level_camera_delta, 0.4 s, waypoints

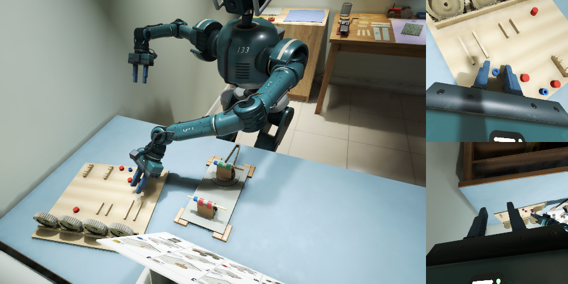R -399 549 1032, -17 80 -57, 96 1 -28, 39. L -327 670 497, -54 71 -45, -64 0 77, 28. Base. Camera 712, -6 69 72, 100 9 0

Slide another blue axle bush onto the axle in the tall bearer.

R500500500500500500500 L500502500500500500502 B500500500
